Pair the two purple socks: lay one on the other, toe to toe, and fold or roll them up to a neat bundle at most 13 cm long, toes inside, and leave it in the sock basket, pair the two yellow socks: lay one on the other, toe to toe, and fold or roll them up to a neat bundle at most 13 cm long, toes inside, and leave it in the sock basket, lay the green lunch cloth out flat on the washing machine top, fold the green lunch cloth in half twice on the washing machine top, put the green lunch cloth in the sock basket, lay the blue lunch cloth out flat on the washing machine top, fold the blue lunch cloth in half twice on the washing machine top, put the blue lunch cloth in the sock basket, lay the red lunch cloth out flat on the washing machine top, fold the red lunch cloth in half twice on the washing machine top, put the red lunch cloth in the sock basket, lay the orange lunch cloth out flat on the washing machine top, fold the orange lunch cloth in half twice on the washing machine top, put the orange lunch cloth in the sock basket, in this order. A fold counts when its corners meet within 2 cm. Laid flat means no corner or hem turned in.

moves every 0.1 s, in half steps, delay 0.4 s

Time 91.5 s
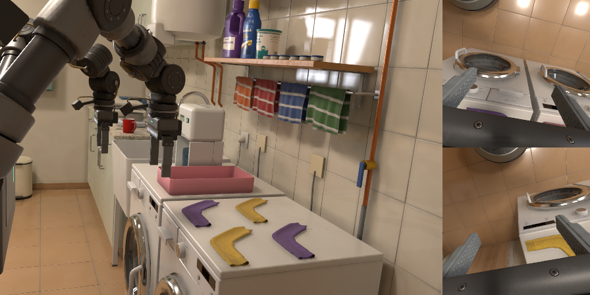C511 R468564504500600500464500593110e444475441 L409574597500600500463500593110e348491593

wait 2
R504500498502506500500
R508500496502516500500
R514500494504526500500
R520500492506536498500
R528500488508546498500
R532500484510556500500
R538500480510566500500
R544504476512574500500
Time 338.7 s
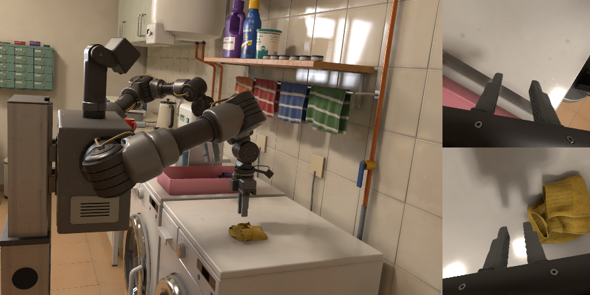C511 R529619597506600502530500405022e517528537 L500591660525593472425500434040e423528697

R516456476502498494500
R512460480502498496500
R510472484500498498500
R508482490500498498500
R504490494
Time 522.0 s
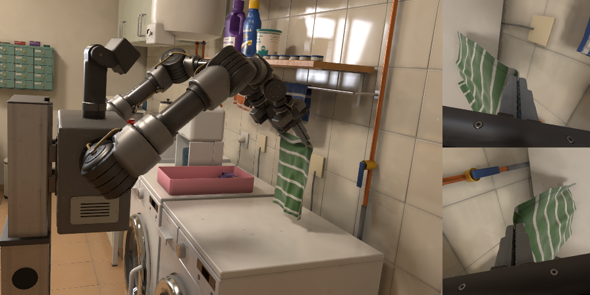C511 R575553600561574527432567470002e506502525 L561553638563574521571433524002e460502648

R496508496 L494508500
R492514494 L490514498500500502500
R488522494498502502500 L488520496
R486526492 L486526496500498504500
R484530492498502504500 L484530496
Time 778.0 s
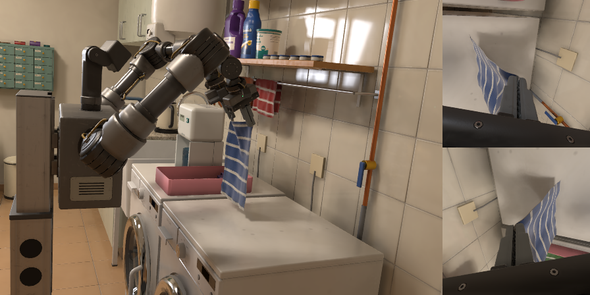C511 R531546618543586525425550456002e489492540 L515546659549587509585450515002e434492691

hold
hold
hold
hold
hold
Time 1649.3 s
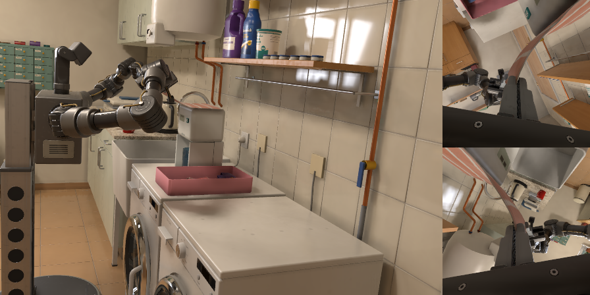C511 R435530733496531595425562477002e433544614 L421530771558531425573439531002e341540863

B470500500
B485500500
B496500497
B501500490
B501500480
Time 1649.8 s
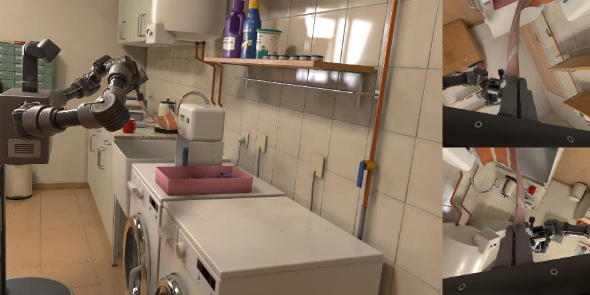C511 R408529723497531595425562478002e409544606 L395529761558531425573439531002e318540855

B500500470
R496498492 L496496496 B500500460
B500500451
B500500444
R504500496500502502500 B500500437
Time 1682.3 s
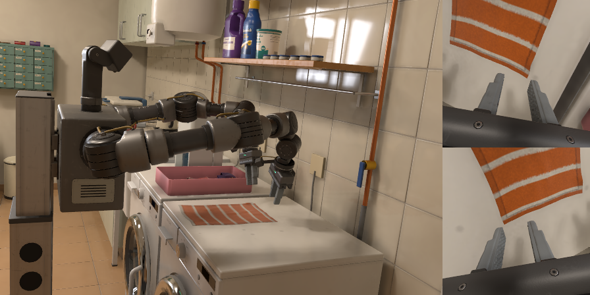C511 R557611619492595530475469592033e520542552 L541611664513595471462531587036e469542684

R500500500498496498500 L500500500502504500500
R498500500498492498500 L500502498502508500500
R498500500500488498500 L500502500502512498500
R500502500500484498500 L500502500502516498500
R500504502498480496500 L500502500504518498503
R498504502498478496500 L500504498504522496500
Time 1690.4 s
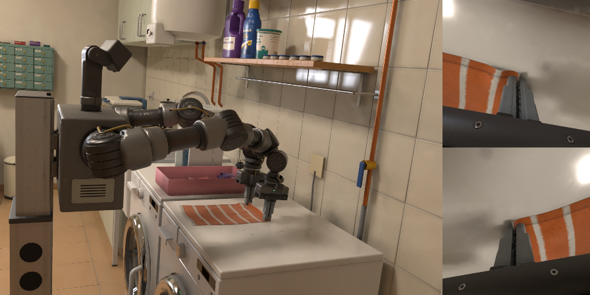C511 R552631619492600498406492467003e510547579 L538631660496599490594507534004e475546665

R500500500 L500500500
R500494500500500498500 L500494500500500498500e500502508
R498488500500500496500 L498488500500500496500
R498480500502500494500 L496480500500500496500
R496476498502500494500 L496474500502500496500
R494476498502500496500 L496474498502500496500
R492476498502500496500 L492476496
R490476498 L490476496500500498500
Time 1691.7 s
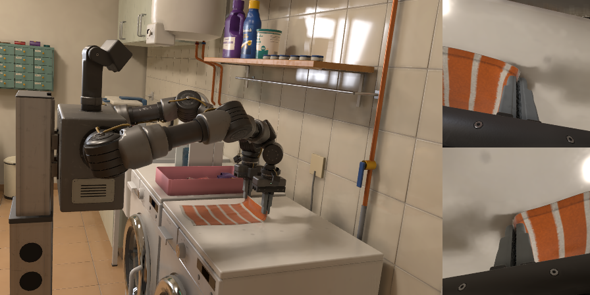C511 R550623619498600499406498467003e512538571 L536623659501600491594502534003e472538672

R472478492502500498500 L472480492502500498500
R470482490502500496500e502474472 L472482492502500498500
R470484488 L472484490504500498500
R470486488502500496500 L470486488504500496500
R468486490502500494500 L468488488504500496500
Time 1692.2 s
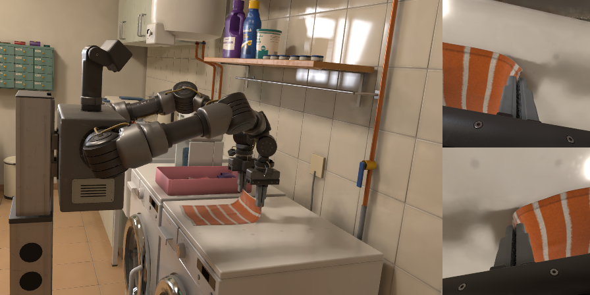C511 R544617617499600500406499467003e513532565 L530617657502600493594500534003e468532677

R468488490502500494500 L468488488504500496500
R466488490502500494500 L466488488504500496500
R464490488502500494500 L464490488504500494500
R464492488502500494500 L464492488504500494500
R464494488502500496500 L466494488
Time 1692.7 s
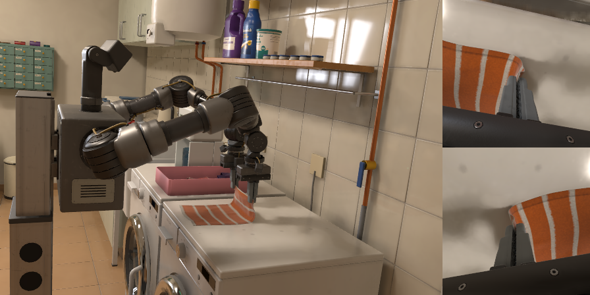C511 R535613614505600502406505467003e514526556 L522613654506600497594496534003e463526684

R466496488502500496500 L466496488502500496500
R466500488502500496500 L466498488504500496500
R466502488502500496500e496488490 L466502490504500496500
R464504488500500496500e496490494 L466504488504500498500
R464506488500500496500e498494494 L466506488504500498500
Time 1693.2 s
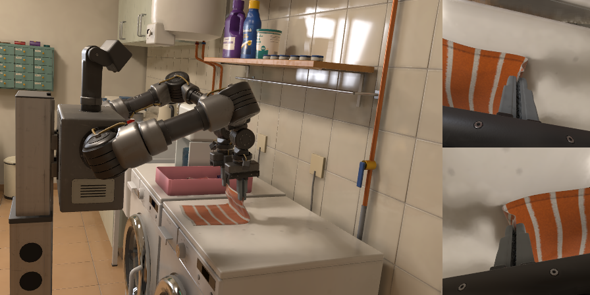C511 R526611611510599504406510467003e514523550 L513611651511599499594490534003e459522689

R466508490502500496500 L466508488504500496500
R466508490502500496500 L466510488504500496500
R466510490502500496500 L466510488
R466512488 L468510490502500498500
R468512488500500498500 L468512490502500498500e500494496
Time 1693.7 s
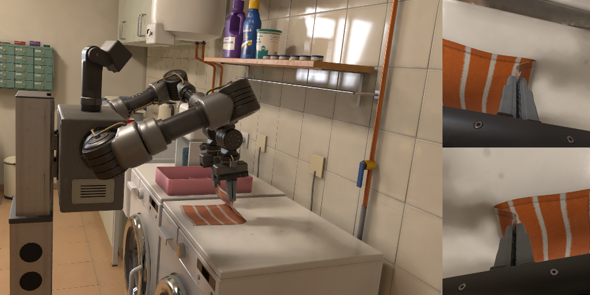C511 R518612608514599505407515467003e514522548 L504612649514599503593486533003e457521690

R470512490 L470514490
R468514490 L468516488
R468518490 L468518488
R468522490 L468520490
R468524488 L468522490
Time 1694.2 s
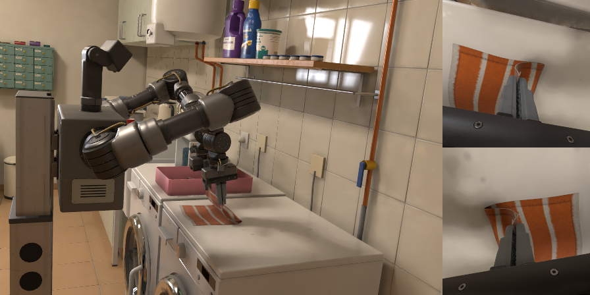C511 R509615605516598506407517467003e514522548 L496615646516599505593483533003e457520690

R470522490 L470524490
R474520490 L474522490
R480516494 L480516492
R486512496 L486510496
R492506498 L492506498
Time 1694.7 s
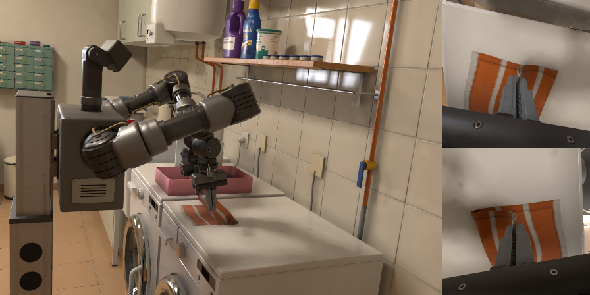C511 R502620603516598506407517467003e515524550 L489620643516599505593483533003e458522690

hold
hold
hold
R498502500 L498502498
R496504498 L496504498500500502500
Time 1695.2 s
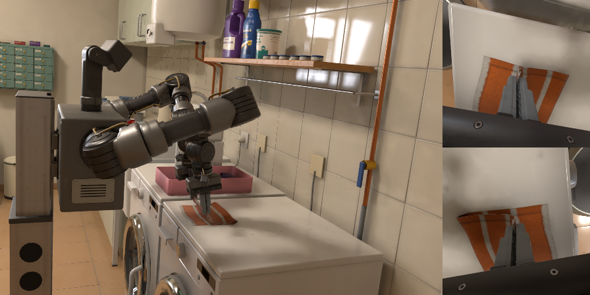C511 R498623602516599506407517467003e515526552 L485623642516599505593483533003e460524690

R494510496500500504500 L492508498
R492512494498500506500 L490512498500500504500
R490516494498500506500e502508500 L488516498498500506500
R490516494498500506500 L488516496496500508500
R490516496496500508500 L486516498496500508500
R490514496496500510500 L488514496498500508500
R492512496496500510500 L490512498498500510500
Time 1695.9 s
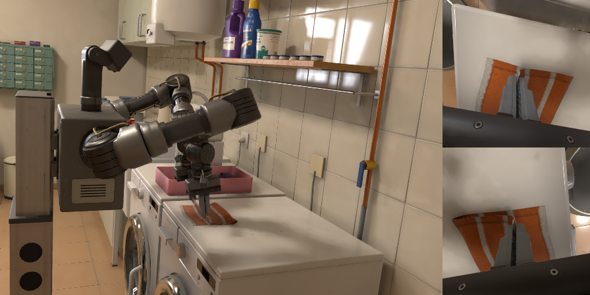C511 R497625601514599505407514467003e516528552 L483625642514599505593485533003e461526689

R494508496498500508503 L492508498496500510500
R496504498498500510500 L494504498496500510500
R496502498496500512505 L498502500496500510505
R498500498496500512500 L500500500496500512500
R498500498496500510510 L498500500496500512513
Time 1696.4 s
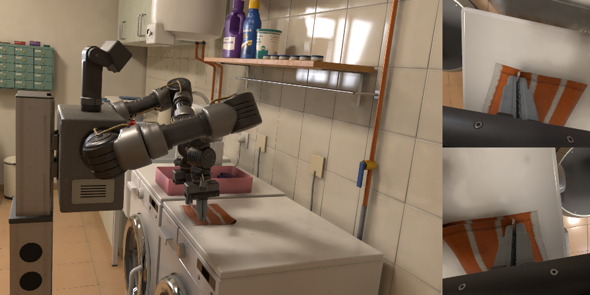C511 R495629600506600502406507467003e517531551 L481628641506600502594493533003e461530691

R496500500496500510500 L496500498496500510500
R494500498496500508509 L492500498496500508509
R490498496498500506500 L488498496498498506500e500496498
R486498494498500506510 L486498494498500506510e500494498
R484498494 L486498494
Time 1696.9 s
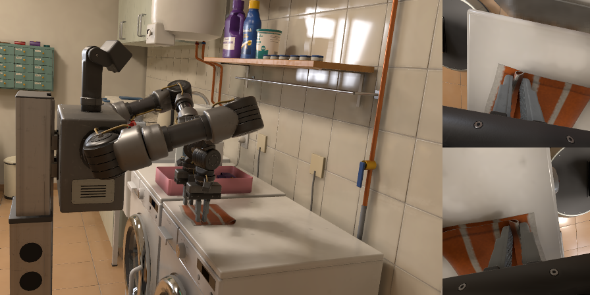C511 R494629599497600499406497467016e518533550 L480629641497600499594503533016e461532692

R486500494498500504510 L486500494498500504510
R488500496 L488498496
R490500498 L490498498
R494498498500500502500 L496498498500500502500
hold
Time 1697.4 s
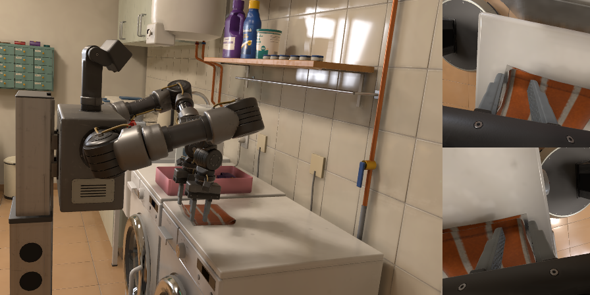C511 R491629598492600497406492467042e519533549 L477629640492600497594509533042e461531693

R500500500
hold
hold
hold
R500500498500500502495 L498500500500500502496
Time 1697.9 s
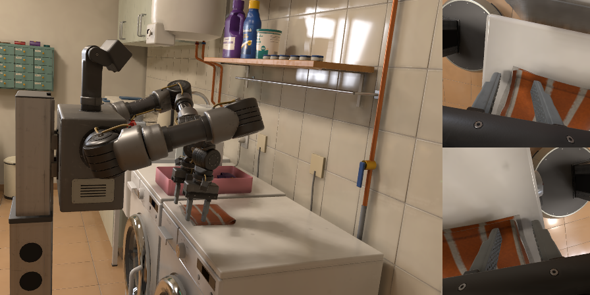C511 R489629598490599497406490467045e519534549 L475628639490599496594511533045e461531692

R500500498498500504491 L498500500498500504491
R498500498498500506500 L496500500498500506500
R498500498496500508496 L496500500496500508491
R498498498498500508500 L496500500
R498500498498500506500 L496500500498500506500
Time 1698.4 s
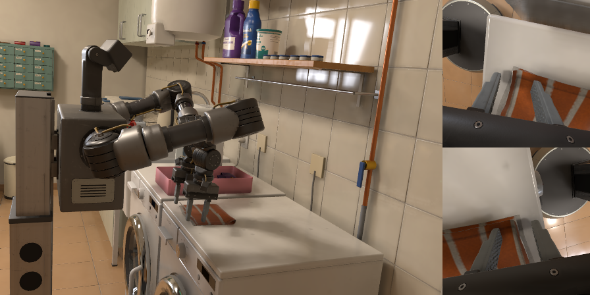C511 R489629598489599496406488467036e519534549 L475628639489599496593512533041e461531693

R496500498 L494500498
R494500498500500500496 L494500498500500502496
R492500498500500500500 L492500498
R492500498 L492502496
R490502496 L490502496
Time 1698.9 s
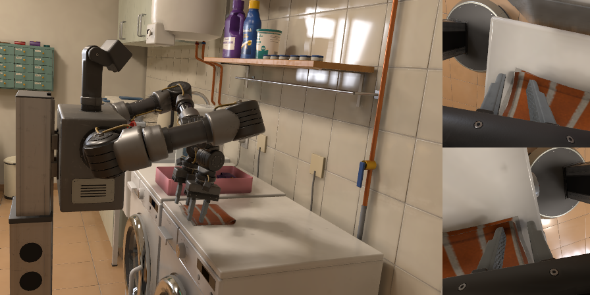C511 R489629597484598494407483467032e519535548 L474629639483598494593518533032e461532693

R490502496500500500496 L492502496500500500496
R492502496 L492502498
R494502498 L494502498
L496502498
R498502500 L498502498
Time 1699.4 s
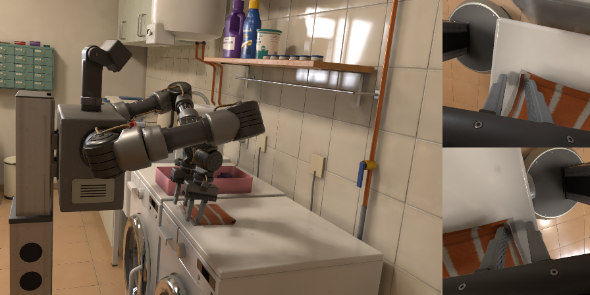C511 R487629596484598494407483467024e519535548 L472629638484598494593518533024e461533693

R498504500 L498504500
hold
hold
hold
R500500500 L500498500
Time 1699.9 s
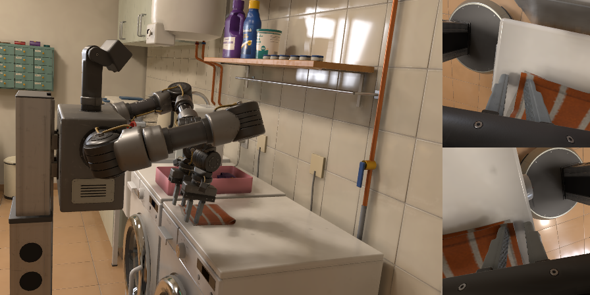C511 R486630596484598494407483467024e519536548 L471630638484598494593517533024e462533693

R500496500 L500494500
R500490500 L500490500
R500484500 L500486500
R500480500 L500482500
R502480500 L502480500
R506478502500500498500 L506476502500500498500
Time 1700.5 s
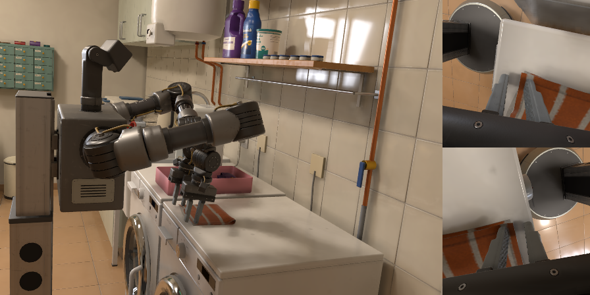C511 R486629596484598494407483467024e519535548 L471629638483598494593518533024e461533694

R512476504e492474494 L512474504
R518472506502500496500 L520472508502500496500
R526470510502500494497 L526468510502500494497
R532466512502500492500 L532466510504500492500
R532466512502500492500 L534466512504500492500e488468492
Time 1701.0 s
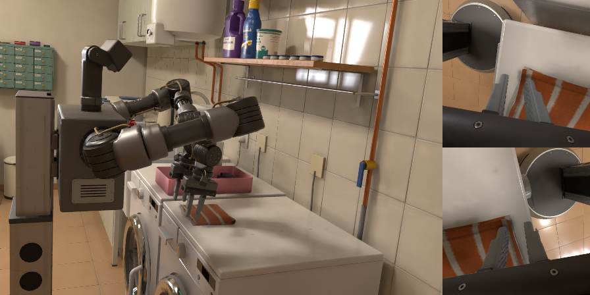C511 R487623597484599494407483467024e518531547 L472623638484599494593517533024e459529694

R532468512504500492500 L532470512502500492500e488470492
R530474510504500492500 L528474510502500492500
R522480508 L522480508
R516486506500500496500 L516486506502500496500
hold
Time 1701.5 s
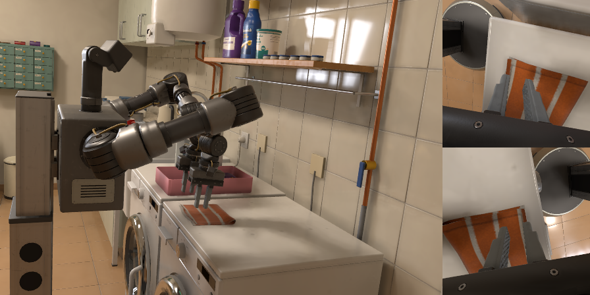C511 R495615599490599497406490467021e516524545 L480615641490599496594510533021e457522693

L502498500
L500500500
hold
hold
R502500502500496500500 L500500498500504500500
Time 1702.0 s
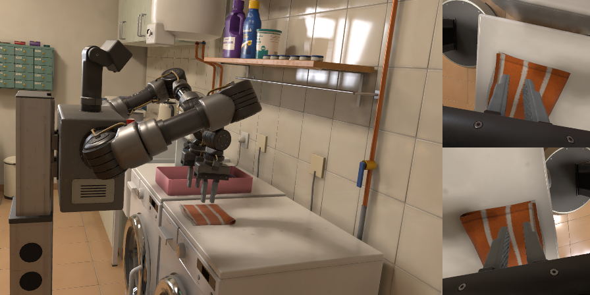C511 R498612601493600497406493467021e514522545 L484612642493600497594507534021e456520692

R506500506500492500503 L500500496500508498503
R512500510502486502500 L502500494502514496500
R516502514502480502504 L504502492502520496503
R522504516502474502500 L504504490502526496500
R524504520502470504500 L506504488502530494500
R526502522502466504500 L506502486502534492500
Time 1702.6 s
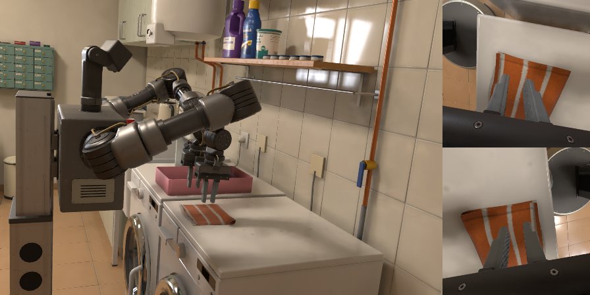C511 R499612602493600498408493462024e514522546 L484612642495600498596506529024e456519691

R526502524502464504503 L506502484502536492503
R524504524502462504500e492496526 L504504484502538494500
R522504524502462504500 L506504484502538494500
R520504522504464502500 L506504486502536494500
R518504520504468502500 L506504484502534494500
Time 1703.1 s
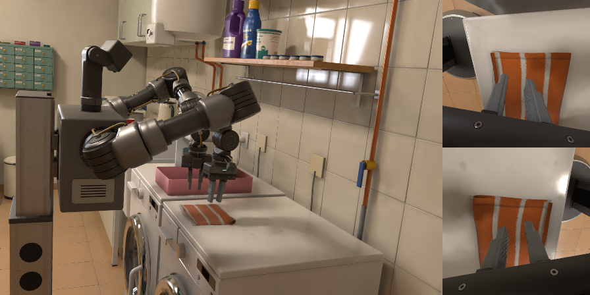C511 R505613607491599497422491438028e514523550 L485613638500600501600500502028e457518687

R514506518504468504500 L506504484502532494500
R510506520502468504500 L504506482502532496503e504494482
R508506522504466502500 L504506484502534496500
R506506524504464502500 L504506482504536496500
R508508524504462504500 L506508480504538496500
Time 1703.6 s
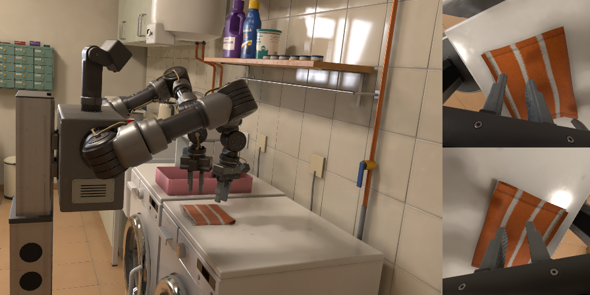C511 R510614612489599496442490419028e513523555 L487614635505600502596496474028e459518684

R508510524504462504500 L506510478506540496500
R506510524506462506500 L506510480506540496500
R504510524506460504500 L506510480506540496500
R504510524506462504500 L506510480506538498500
R504510526506464504500 L504510480506536498500
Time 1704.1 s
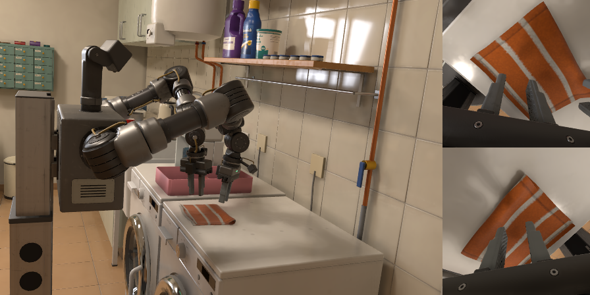C511 R512616617486599495471491405028e511524562 L488616630509600503583494445031e460517679

R504510524504466504500e484502530 L504510480506536498500e506496472
R504512522504466504500e484500530 L506512482506534496500
R502510520504468504500 L506512484506530496500
R502512518504472504500 L504512484504526498500
R502512516504478502500 L502512486504522498500
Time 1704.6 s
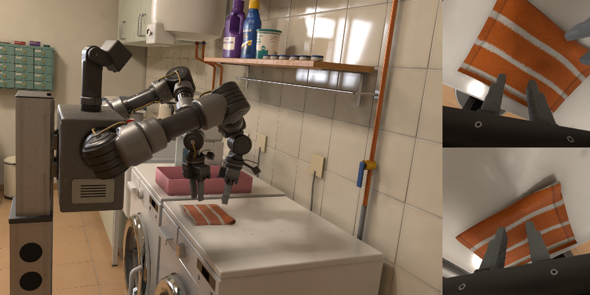C511 R513619624484599495504496400028e508525569 L489619625512599505560496420031e463518672

R502512512504482502500 L502510490504518498500
R500510508502488500500 L502510492502514500500
R500510504502492500500 L502510494502510500500
R500510502 L500510498
R500510500 L500510500
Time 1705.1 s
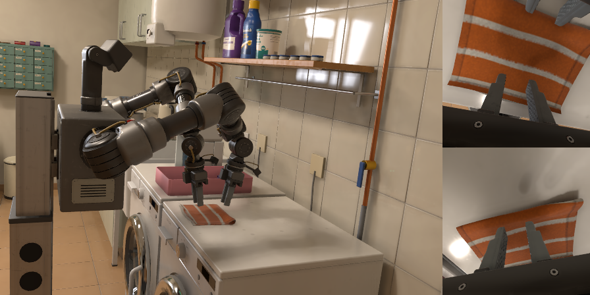C511 R514622628482598494528499404028e505526576 L490622621516599506539499408031e465518667

R500506500
hold
hold
R498500500
hold
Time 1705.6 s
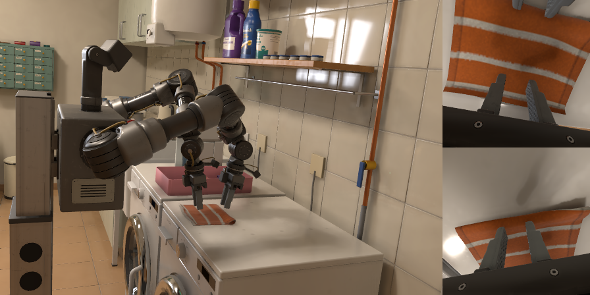C511 R514624629482598494534500406028e505528577 L491624620516598506533500406031e466520665

R500502500 L500502500
R500506500 L500506500
R500510500 L500510500
R500512500 L500512500
R500510500 L500512500
R500510500 L498510500
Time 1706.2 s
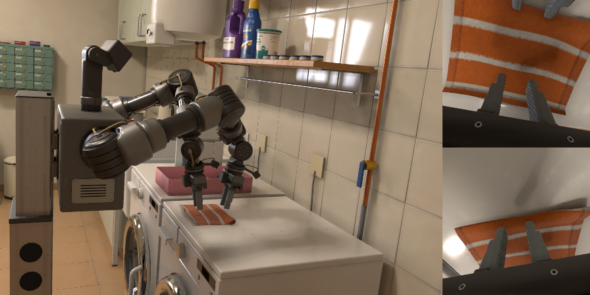C511 R514625629482598494533500406028e505529577 L491625621516598506534500406031e466521665

R500510500 L498508500
R500510500 L500508500
R500508500 L500510500
R500508500 L500510500
R500506500 L498508500
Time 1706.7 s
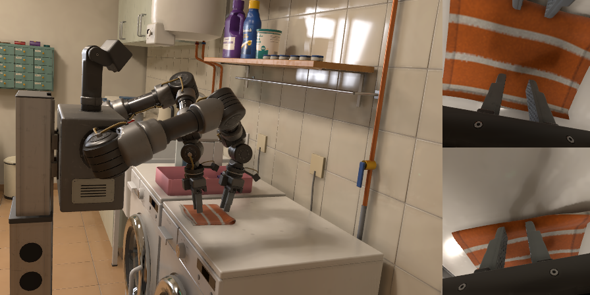C511 R514628629482598494533500406028e506531578 L491628621516598506534500406031e467523664

R500506500 L500506498
R500506500 L500504498
L500504500
R498502500
hold
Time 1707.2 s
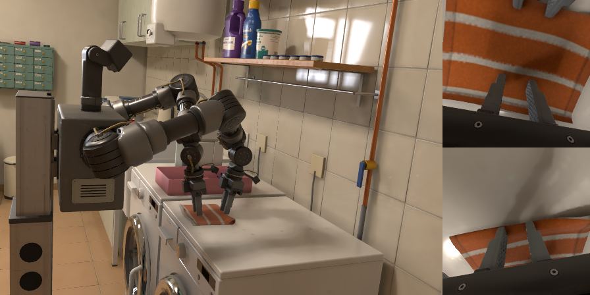C511 R514630629482598494533500406028e506532578 L490630621516599506534500406031e468524664

Re504508498 L500500500500500500497
R500500498500502500500 L500500500500502500496
R502500496500506500500 L500500502500506500509
R502500494500510500500 L500500504500510500500
R500500492500514500500 L500500506500514500500
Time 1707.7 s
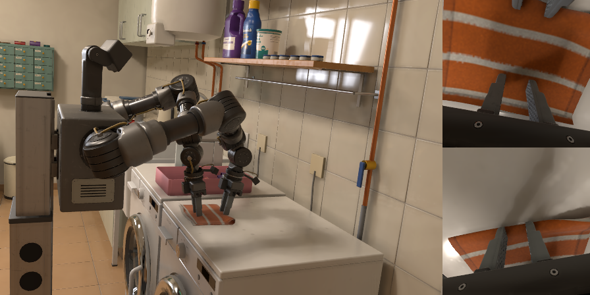C511 R514630629482598494533500406028e506533578 L491630620516598506534500406031e468525664

R500500492500518500500 L500500506500518500500
R502500490500520500500 L500500508500520500500
R502500488500522500500 L500500508500522500500e494494514
R502500488500524500500 L500500508500524500500e494494514
R502500488500524500500 L500500508500524500500e496498516
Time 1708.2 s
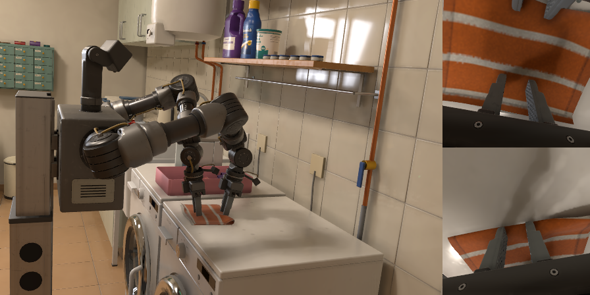C511 R514630628482598496524500403028e509534575 L491630621517599504524500403030e468525666

R502500488500524502500 L500500510500524500500e496498518
R502500488500524502500 L500502510500524500500
R502500488498522500500 L500500508500522500500
R500500488498520500500 L500500506500520500500
R500500492500518500500 L500500508500518500500
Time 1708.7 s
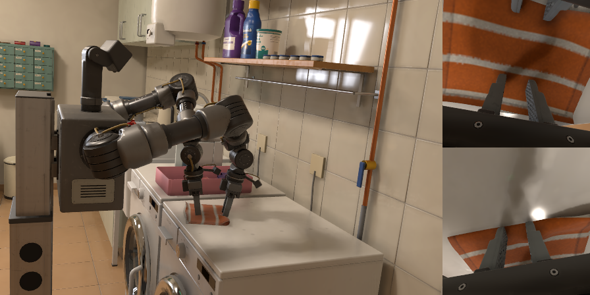C511 R515630625481598500504501400028e512535569 L491630624517599501504500400030e467524670

R502500492500516500500 L500500506500516500500
R502500492500514500500 L500500504500514500500
R500500496500510500500 L500500502500510500500
R500500498
hold
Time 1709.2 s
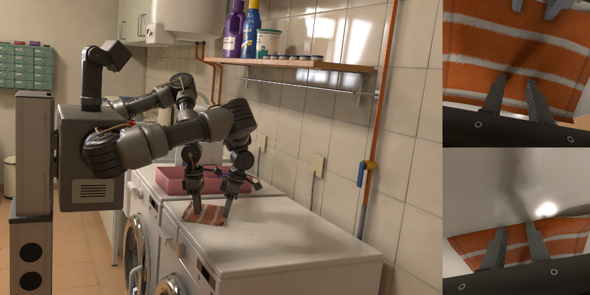C511 R515630622481598503486500401028e515536564 L491630625517599498487500401030e466524674

hold
R500500498500502500500 L500500502500502500500
R498500496500506500500 L500500502500506500500
R498500494500510500500 L502500504500510500500
R498500494500514500500 L504500506500514500500
R496500492500518500500 L504500508500518500500
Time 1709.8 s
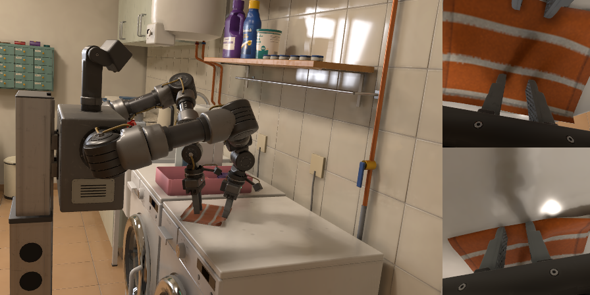C511 R515630621481598504482500402028e516536562 L491630626517599497482500402030e465524675

R494500490500522500500 L506500508500522500500
R494500488500526500500 L506500508500526500500
R496500486500528500500 L506500508498528500500
R496500486500530500500 L506500510498528500500e492498516
R492500486500530500500 L506500510500530500500
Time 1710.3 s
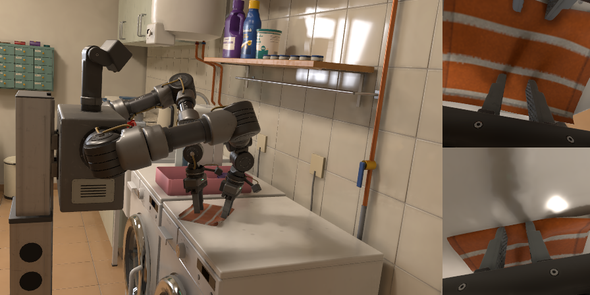C511 R515630620482598506469500405028e517537558 L492630627516599495469500405030e465524677

R492500486500530500500 L506500510500532500500
R492500484500530500500 L506500508500532500500
R492500486500530500500 L504502508500530500500
R490500486500528500500 L504500506500528500500
R492500488500526500500 L502500504500526500500
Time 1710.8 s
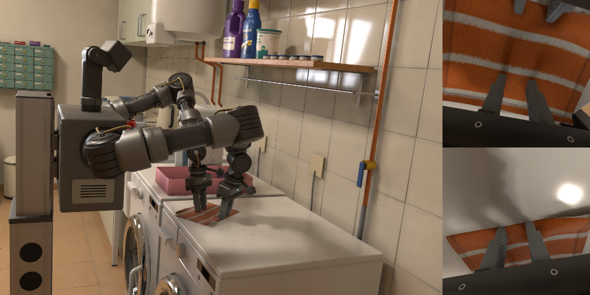C511 R513630616484598511445500416028e520539551 L493630630514599490445500416030e463524681

R492500490500524502503 L502500502500524498500
R490500490500522502503 L500500502500522500500
R488500490500520500500 L498500500500520500500
R488500490500522500497 L498500500500520500500
R486500490500522500500 L498500498500522500500
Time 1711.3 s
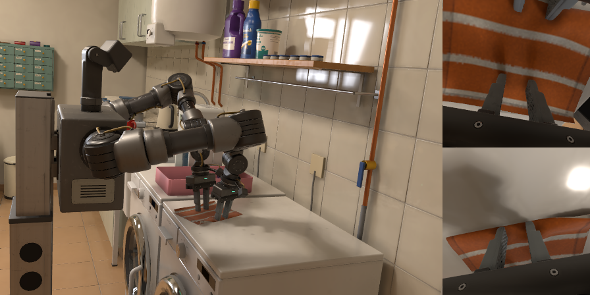C511 R511630613487598514427500432028e522541545 L494630631512598487427500432030e462525684

R486500490500522500500 L500500498500522500500
R486500490500520500490 L500500498500522500500
R486500490500520500500 L498500498500520500500
R484500492500518500510 L498500500500518500500
R484500492500516500500 L498500500500516500500
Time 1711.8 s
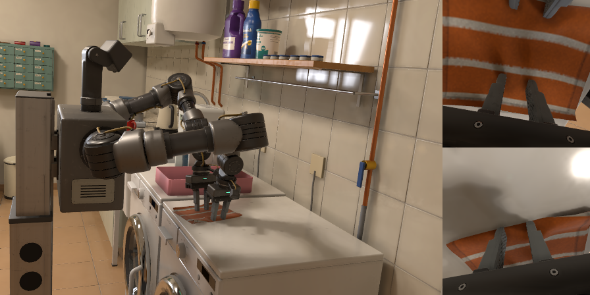C511 R508630610490598516415500447028e522542541 L494630631509599485415500447030e462525685

R484500492500514500500 L498500500500514500500e500494496
R484500492500512500500 L498500498500512500500
R484500492500508502500 L498500498500508500500
hold
R496500498500502500500 L500500500500502500500
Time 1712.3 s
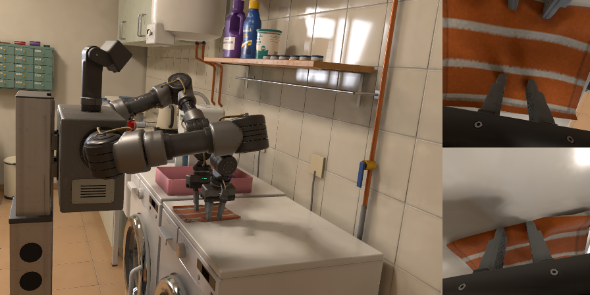C511 R504630608493598518408501461030e523543539 L493630631507599484408500461030e462524684

L500500500
hold
hold
R494500498 L496500498500502500500
R486500496500502500500 L492500496
